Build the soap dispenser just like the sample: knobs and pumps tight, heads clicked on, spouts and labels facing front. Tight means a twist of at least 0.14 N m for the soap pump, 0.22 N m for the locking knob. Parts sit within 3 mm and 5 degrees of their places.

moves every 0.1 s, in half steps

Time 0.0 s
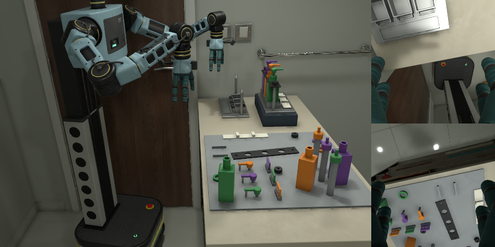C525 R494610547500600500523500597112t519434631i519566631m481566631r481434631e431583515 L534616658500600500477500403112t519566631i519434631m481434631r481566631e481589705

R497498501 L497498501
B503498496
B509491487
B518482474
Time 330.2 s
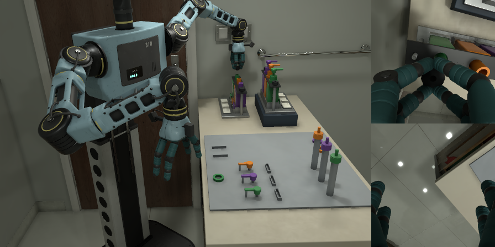C525 R490620441500600500563500578112t519434631i519566631m481566631r481434631e420594440 L565630697500600499517499401000t519507630i519494629m481493630r481506629e508548657

L497540546
L499532519
hold
hold
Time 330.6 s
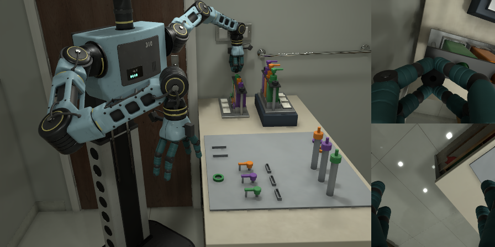C525 R490620441500600500563500578112t519434631i519566631m481566631r481434631e420594440 L565636705500600500523500403000t519506630i519494629m481493630r481505629e511554657

hold
hold
hold
hold
L497498497
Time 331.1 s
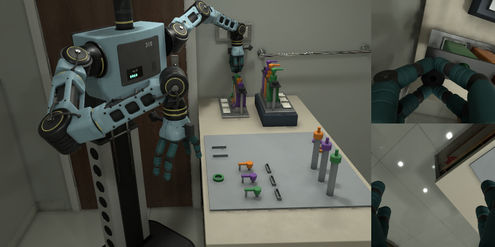C525 R490620441500600500563500578112t519434631i519566631m481566631r481434631e420594440 L565636705500600501523501403000t519506630i519494629m481493630r481505629e511554657

hold
hold
hold
L496500500
L496502500
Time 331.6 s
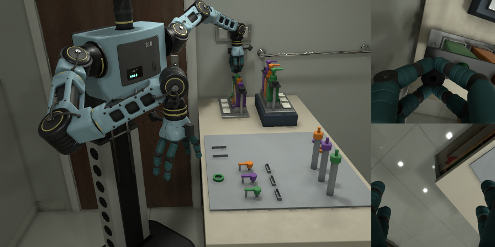C525 R490620441500600500563500578112t519434631i519566631m481566631r481434631e420594440 L565636705500600501523501403000t519506630i519494629m481493630r481505629e511554657

L496504499
L496506499
L496508499
L496508499
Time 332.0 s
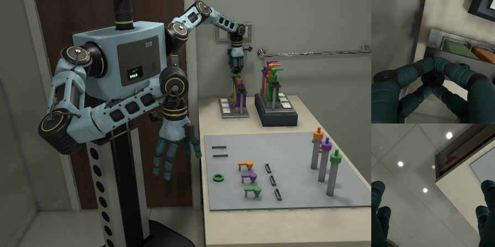C525 R490620441500600500563500578112t519434631i519566631m481566631r481434631e420594440 L565638705500600501523501403000t519506630i519494629m481493630r481505629e511554657

L496506499
hold
L496502499
L496502499
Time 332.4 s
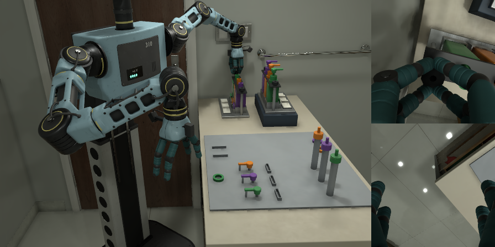C525 R490620441500600500563500578112t519434631i519566631m481566631r481434631e420594440 L565639705500600501523501403000t519506630i519494629m481493630r481505629e511555657

hold
L498502499
L498502499
L498504499
L498498499
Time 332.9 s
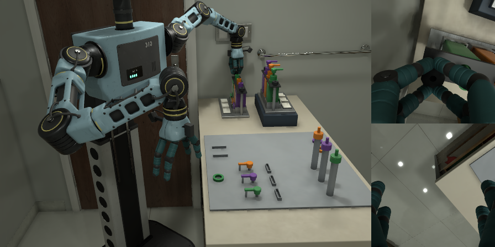C525 R490620441500600500563500578112t519434631i519566631m481566631r481434631e420594440 L565639705500600501523501403000t519506630i519494629m481493630r481505629e512555657

hold
hold
hold
hold
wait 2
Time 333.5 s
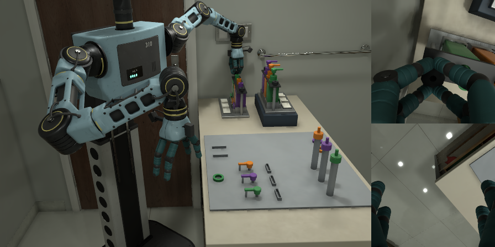C525 R490620441500600500563500578112t519434631i519566631m481566631r481434631e420594440 L565639705500600501523501403000t519506630i519494629m481493630r481505629e512555657

L499498502
hold
L499498502
hold
hold
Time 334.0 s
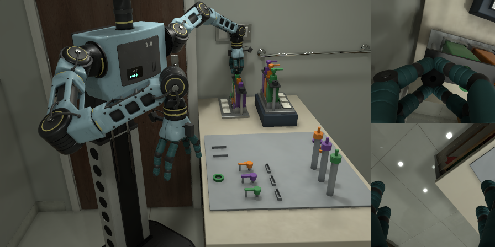C525 R490620441500600500563500578112t519434631i519566631m481566631r481434631e420594440 L565639705500600501523501403000t519506630i519494629m481493630r481505629e512555657

L496500499
L496502500
hold
L497502501
L498502499
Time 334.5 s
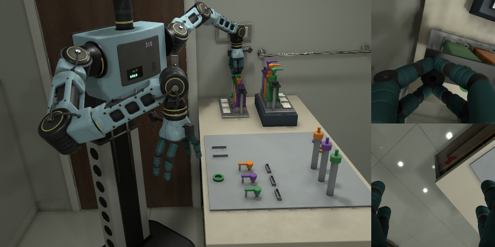C525 R490620441500600500563500578112t519434631i519566631m481566631r481434631e420594440 L565640705500600501523501403000t519506630i519494629m481493630r481505629e512556657

L498502499
L498502499
L498502499
L498502499
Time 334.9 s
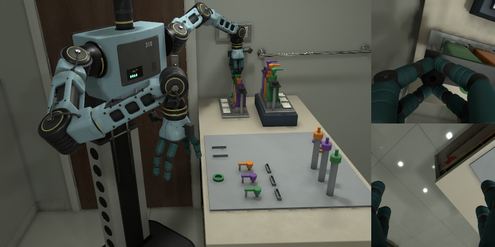C525 R490620441500600500563500578112t519434631i519566631m481566631r481434631e420594440 L565640705500600501523501403000t519506630i519494629m481493630r481505629e512556657

L496502499
L496502500
L496502500
hold
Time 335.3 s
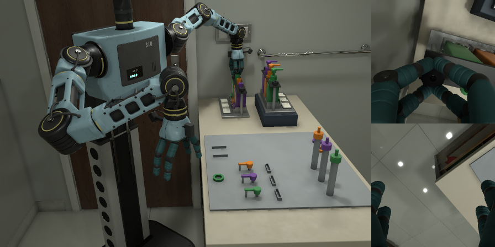C525 R490620441500600500563500578112t519434631i519566631m481566631r481434631e420594440 L565641705500600501523501403000t519506630i519494629m481493630r481505629e512556657

hold
L498500499
hold
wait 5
L497498501500506500500
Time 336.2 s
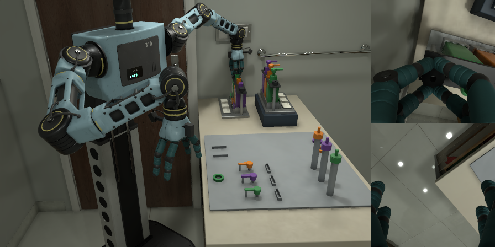C525 R490620441500600500563500578112t519434631i519566631m481566631r481434631e420594440 L565641705500600501523501403000t519506630i519494629m481493630r481505629e513556657

L497498501500522500500t499496499i500504499m500505498r500496499
L497498501500542500500
L497498501500566500500t499496498i500505498m500506498r500495498
L497500501499586502500t499495497i500507497m500508497r500493497
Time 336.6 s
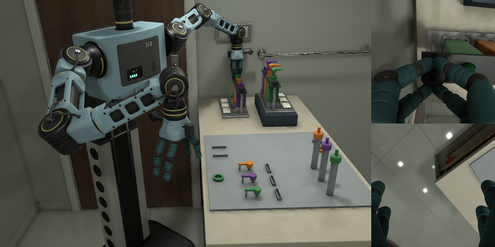C525 R490620441500600500563500578112t519434631i519566631m481566631r481434631e420594440 L565641705500600501502501400000t519506631i519494630m481493630r481506630e512557658

L497500501499606502500t499494497i500508496m500509496r500492496
L498500499499620502500i500508496m500509496r500491496
L498500499500628500500
L498500499500630500500
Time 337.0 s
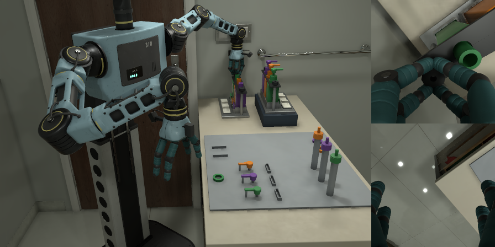C525 R490620441500600500563500578112t519434631i519566631m481566631r481434631e420594440 L565641705500600500433500425000t519506630i519494630m481494630r481506630e511559659

L498500499500630500500
L498500499500632500500
L498500499499632502500
L496500499501632503500
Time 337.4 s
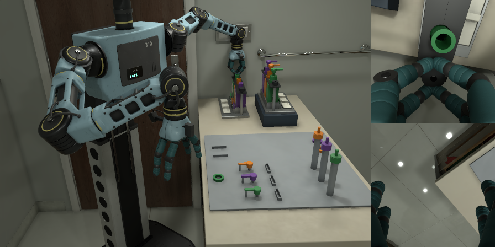C525 R490620441500600500563500578112t519434631i519566631m481566631r481434631e420594440 L565641705500600500400500493000t519506630i519494630m481495629r481504629e509561660

L496500499502630501500
L496500500502630501500
L496498500500632500500
L496498500499632502500
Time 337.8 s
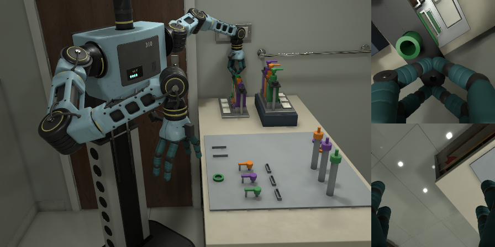C525 R490620441500600500563500578112t519434631i519566631m481566631r481434631e420594440 L565642705500600501423500564000t519506630i519493630m481495629r481503629e507563660

L496500499499632502500
L496500499502630501500
L496500500502630501500
L496500500500624500500
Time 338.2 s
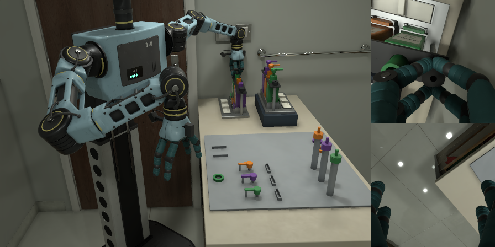C525 R490620441500600500563500578112t519434631i519566631m481566631r481434631e420594440 L565642705500600501489499599000t519505630i519494630m481495629r481503629e506564661

L496498500500602500500
L496498500500574500500
L496498500500542500500
hold
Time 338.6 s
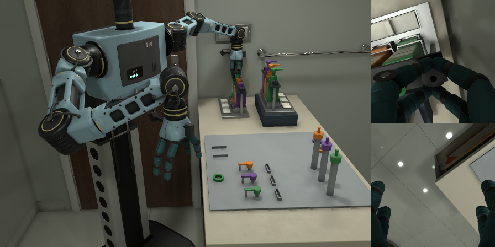C525 R490620441500600500563500578112t519434631i519566631m481566631r481434631e420594440 L565642705500600501530499595000t519506630i519494630m481495629r481503629e505566661

hold
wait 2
L496498500500500500500t499495498r500495498
Lt499499499i500503498m500502498r500500499
Lt499506501i500496501m500494501r500508502
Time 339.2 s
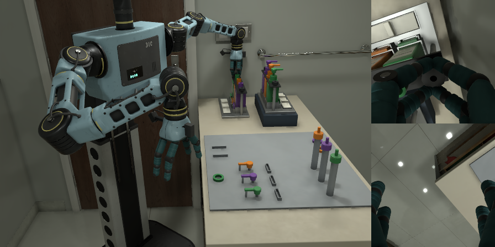C525 R490620441500600500563500578112t519434631i519566631m481566631r481434631e419594440 L565642705500600501532500595000t520506630i519493629m481495629r481504629e505566661

Lt499509501i500492501m500490502r500511502
Lt499509501i500491502m500489502r500512502
L497498501t499508501i500491501m500490502r500512502
Lt499505501i500496501r500510502
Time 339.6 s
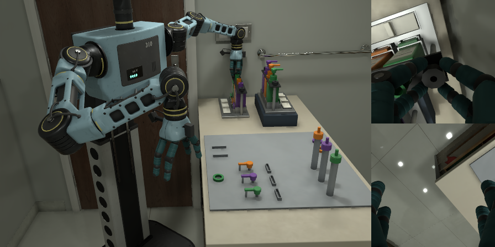C525 R490620441500600500563500578112t519434631i519566631m481566631r481434631e420594440 L565642705500600501532500595015t519516631i519485631m481485631r481515631e505566661

Lt500501500i500499500m500499500r500505501
L498496499500498500500t500499500r500499500
L498492499501492498500i500501500
L497488501501482498500m500501500
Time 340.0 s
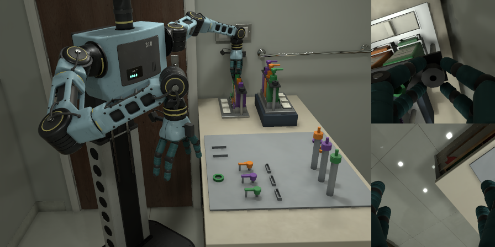C525 R490620441500600500563500578112t519434631i519566631m481566631r481434631e420594440 L565641705500600501529499596015t519516631i519484631m481484631r481517631e505566661

L497486501501470498500t500499500r500498500
L496488499500458500500
L496492499500440500500
L496494499500420500500
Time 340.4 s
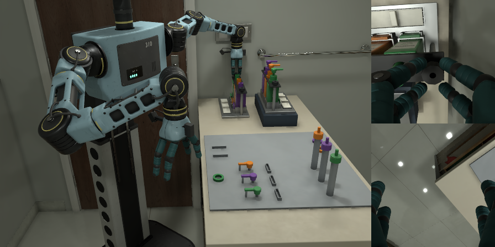C525 R490620441500600500563500578112t519434631i519566631m481566631r481434631e420594440 L565639705500600501502499600014t519515631i519485631m481485631r481515631e505565661

L498496499500398500500
L498498499500384500500
L498498499500376500500
L497498501501374498500
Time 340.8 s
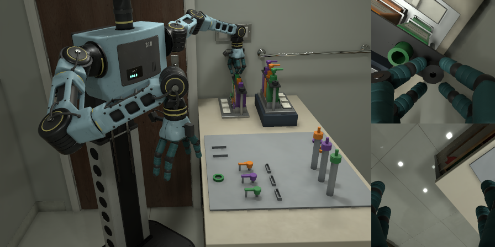C525 R490620441500600500563500578112t519434631i519566631m481566631r481434631e420594440 L565639705499600501440499580014t519515631i519485631m481485631r481515631e506564661

L498498499499372497500
L496498500499372497500
L496498500498372499500
L496498500500374500500e510488496
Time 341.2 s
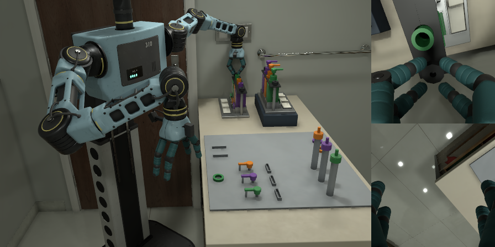C525 R490620441500600500563500578112t519434631i519566631m481566631r481434631e420594440 L565639705500600500402499517014t519515631i519485631m481485631r481515631e506562660

L496498499500374500500e511484494
L498498499501372498500
L496498499501372498500
L496498500499372497500
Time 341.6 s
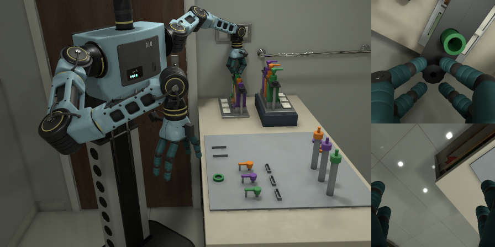C525 R490620441500600500563500578112t519434631i519566631m481566631r481434631e420594440 L565639705500600500416500446014t519515631i519485631m481485631r481515631e508560660

L496498500498372499500
L498498499498372499500
L498498499500372500500
L498498499501376498500
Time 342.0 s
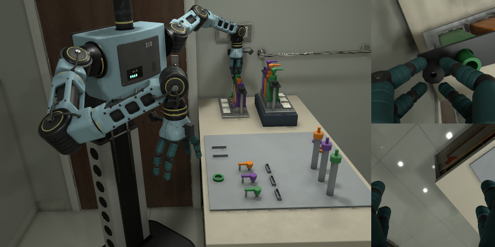C525 R490620441500600500563500578112t519434631i519566631m481566631r481434631e420594440 L565639705500600500475500403014t519515631i519485631m481485631r481515631e509559659

L496500499501388498500
L496498500501408498500
L496498500500442500500
hold
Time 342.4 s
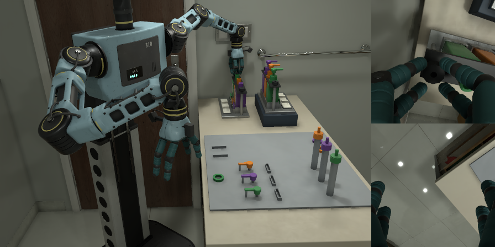C525 R490620441500600500563500578112t519434631i519566631m481566631r481434631e420594440 L565639705501600500524500403014t519515631i519485631m481485631r481515631e510558659

L498498499500490500500
hold
hold
L496502499
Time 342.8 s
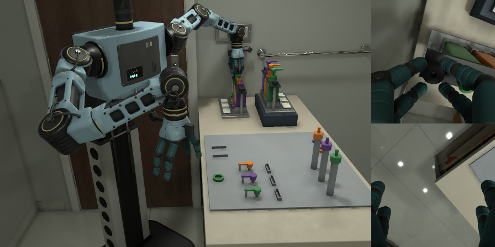C525 R490620441500600500563500578112t519434631i519566631m481566631r481434631e420594440 L565639705501600500527500404014t519515631i519485631m481485631r481515631e510558659

L496504499
L496508499
L498510499
hold
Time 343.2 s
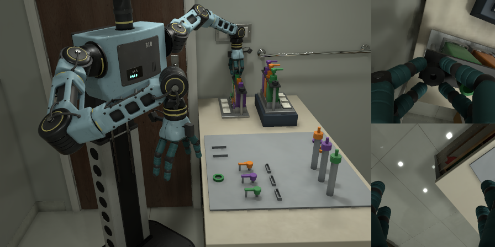C525 R490620441500600500563500578112t519434631i519566631m481566631r481434631e420594440 L565641705501600500526500404014t519515631i519485631m481485631r481515631e510558659

hold
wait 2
Lt500495500i500505500m500505500r500495500
hold
Lt500495500i500505500m500505500r500495500
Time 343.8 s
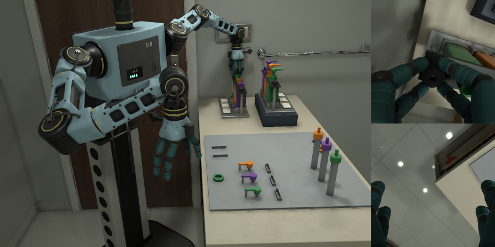C525 R490620441500600500563500578112t519434631i519566631m481566631r481434631e420594440 L565641705501600500526500404008t519512631i519488631m481487631r481512631e510558659

Lt500494500i500505500m500506500r500495500
Lt500494500i500501500m500506500r500499500
Lt500494499m500507499
Lt500497498i500504498m500504498r500496498
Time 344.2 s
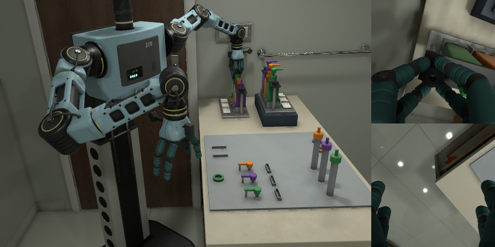C525 R490620441500600500563500578112t519434631i519566631m481566631r481434631e420594440 L565641705501600500526500404003t519508632i519489631m481490632r481511631e510558659

Lt500494497i500510496m500509496r500490496
Lt500492495i500514494m500513493r500486494
hold
L496498499500504500500t499493497
L496498499500518500500m500511495
L496498499500538500500
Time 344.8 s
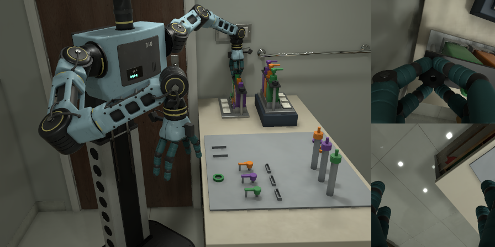C525 R490620441500600500563500578112t519434631i519566631m481566631r481434631e420594440 L565641705500600500521500402000t519506630i519491631m481492631r481509631e510559659

L496498499500562500500
L496500499500584500500
L496500500500604500500
L496500499500618500500
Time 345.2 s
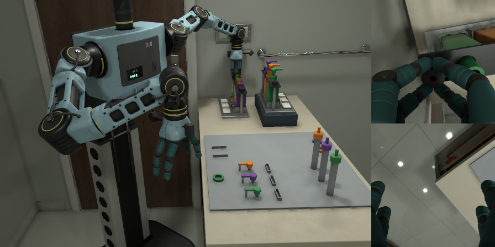C525 R490620441500600500563500578112t519434631i519566631m481566631r481434631e420594440 L565641705500600500480500402000t519506630i519491631m481492631r481509631e509560659

L496500500500628500500
L497500501500632500500
L497500501500632500500
L496500499500632500500
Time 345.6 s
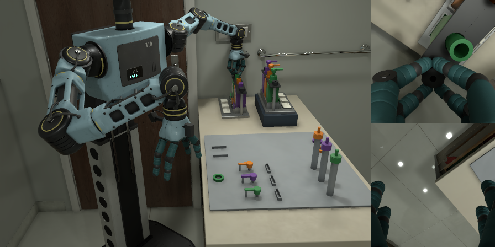C525 R490620441500600500563500578112t519434631i519566631m481566631r481434631e420594440 L565641705500600500418500442000t519506630i519491631m481492631r481509631e508562660

L498500499500632500500
L498500499500634500500
L497498501500634500500
L497500501500632500500
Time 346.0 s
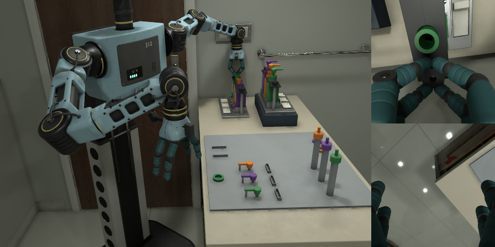C525 R490620441500600500563500578112t519434631i519566631m481566631r481434631e420594440 L565642705500600500403500526000t519506630i519491631m481492631r481509631e507564660

L498500499500632500500
L496500499500632500500
L498500499500632500500
L498498499500632500500
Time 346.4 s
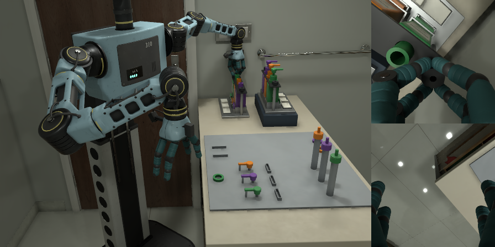C525 R490620441500600500563500578112t519434631i519566631m481566631r481434631e420594440 L565642705500600500448500586000t519505630i519491631m481492631r481509631e506566661

L498500499501632498500
L496500499501630498500
L496500499501608498500
L498498499500580500500
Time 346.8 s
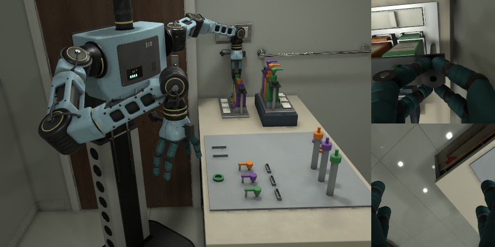C525 R490620441500600500563500578112t519434631i519566631m481566631r481434631e420594440 L565642705500600500510500599000t519506630i519492631m481493631r481509631e505567661

L498498499500548500500
hold
hold
hold
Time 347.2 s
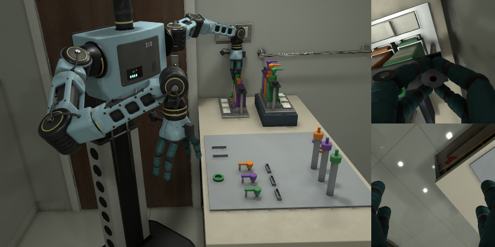C525 R490620441500600500563500578112t519434631i519566631m481566631r481434631e420594440 L565642705500600500531500595000t519506630i519492631m481493631r481509631e505568661

hold
Li500511495
Lt499498499i500507497m500506497r500493497
Lt499505500i500499499m500498499r500500499
Lt499509501i500494500m500493500r500505500
Lt499509501i500493501m500493501r500506500
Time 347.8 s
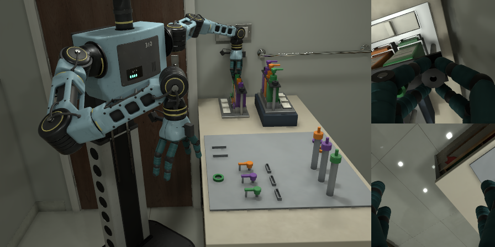C525 R490620441500600500563500578112t519434631i519566631m481566631r481434631e420594440 L565642705500600500531500595006t519511631i519489630m481489630r481511631e505568661

Lt499508501i500493501m500493501r500506500
Lt500505500
Lt500501500i500499500m500499500r500501500
Lt500499500
L496494500500494500500t500498500
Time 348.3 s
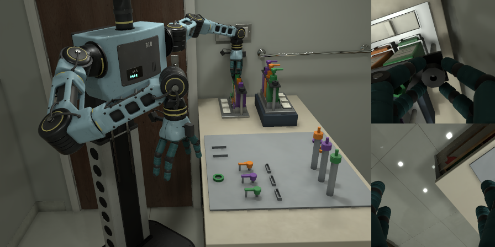C525 R490620441500600500563500578112t519434631i519566631m481566631r481434631e420594440 L565642705500600500531500595017t518517631i519484631m481484631r481516631e505568661

L496490500500486500500i500501500
L496486499500474500500
L496486499500462500500
L498490499500442500500
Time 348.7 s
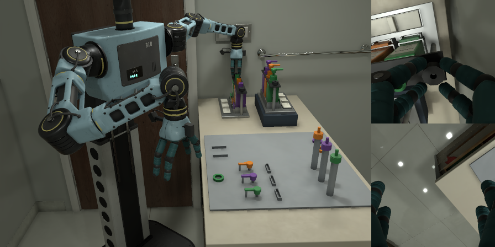C525 R490620441500600500563500578112t519434631i519566631m481566631r481434631e420594440 L565640705500600500518500598014t518515631i519485631m481485631r481515631e505567661

L498494499500424500500
L498496499500404500500
L498498499500388500500
L496498499500378500500
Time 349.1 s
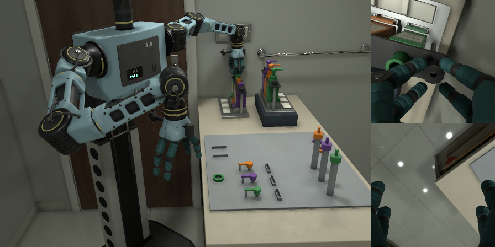C525 R490620441500600500563500578112t519434631i519566631m481566631r481434631e420594440 L565639705500600500468500595014t518515631i519485631m481485631r481515631e505566661

L496498500500374500500
L496498500500372500500
L498498499500372500500
L498498499500372500500
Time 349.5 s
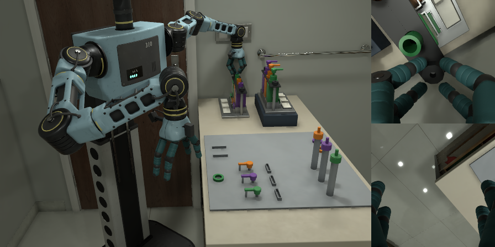C525 R490620441500600500563500578112t519434631i519566631m481566631r481434631e420594440 L565639705500600500417500556014t518515631i519485631m481485631r481515631e505565661

L498498499500372500500
L497498501500372500500
L497498501498372499500
L497498501498372499500e509488495
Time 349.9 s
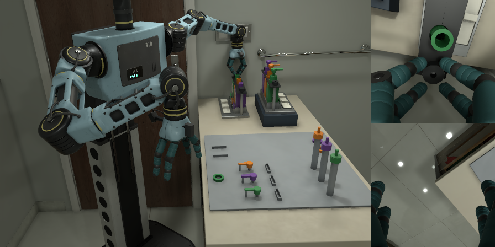C525 R490620441500600500563500578112t519434631i519566631m481566631r481434631e420594440 L565639705500600499403499475014t518515631i519485631m481485631r481515631e506564661

L496500499500372500500
L496500499500372500500
L496500499500372500500
L498498499500372500500
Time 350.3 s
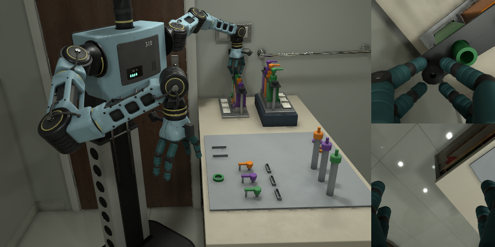C525 R490620441500600500563500578112t519434631i519566631m481566631r481434631e419593440 L565640705500600499446499416014t518515631i519485631m481485631r481515631e508562660

L497496501500374500500
L498498499500384500500
L496498499500402500500
L496498499500434500500
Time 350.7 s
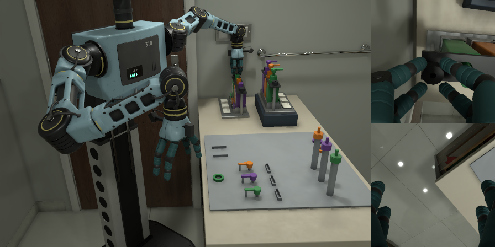C525 R490620441500600500563500578112t519434631i519566631m481566631r481434631e419593440 L565640705500600499512499401014t518515631i519485631m481485631r481515631e509560660

hold
hold
hold
hold
L496502500
